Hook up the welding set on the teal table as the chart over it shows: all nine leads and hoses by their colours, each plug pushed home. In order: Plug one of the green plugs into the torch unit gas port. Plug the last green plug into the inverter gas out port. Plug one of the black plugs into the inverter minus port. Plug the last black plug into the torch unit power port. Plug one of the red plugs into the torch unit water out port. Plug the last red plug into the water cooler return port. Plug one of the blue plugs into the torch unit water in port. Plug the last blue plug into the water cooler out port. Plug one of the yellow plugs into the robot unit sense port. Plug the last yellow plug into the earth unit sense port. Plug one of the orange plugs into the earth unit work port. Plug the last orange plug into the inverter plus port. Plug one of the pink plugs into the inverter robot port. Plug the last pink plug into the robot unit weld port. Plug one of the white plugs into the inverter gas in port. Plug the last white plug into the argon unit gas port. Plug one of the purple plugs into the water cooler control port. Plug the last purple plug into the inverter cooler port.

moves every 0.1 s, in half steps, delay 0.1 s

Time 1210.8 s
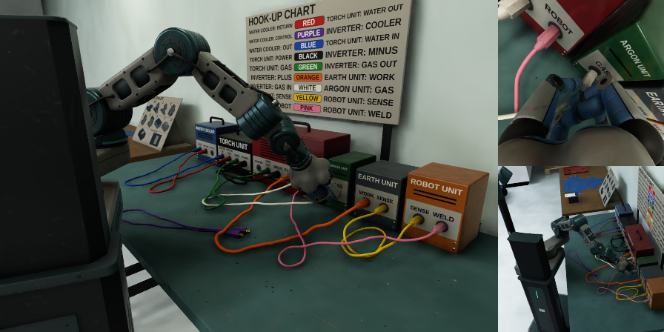C516 R553582459551575543564500423005t500492657i488500629m500515657r524500597e467488435

R518496516t500497500
R515498516t500501499
Rt500504500
Rt500507500
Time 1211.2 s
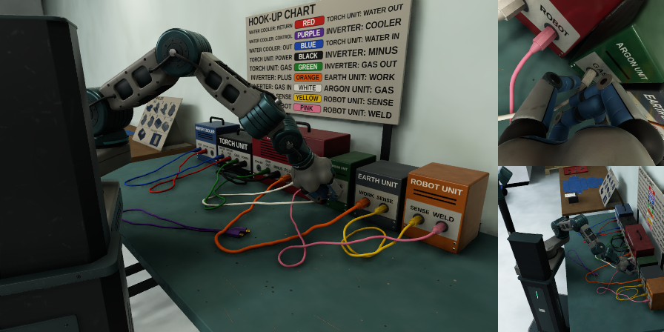C516 R555582459551575542563500423006t500487658i488500629m500512656r524500597e468489436

hold
Rt500502498
R512498511t500502497
R506500502t500502496
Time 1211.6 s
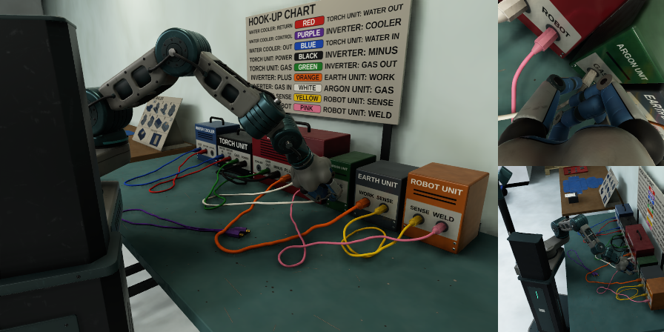C516 R554582460551575542564501423005t500490659i488500629m500514657r524500597e468488436

R498500496t500504495
R497500495t500507496
R497500497t500509497
hold
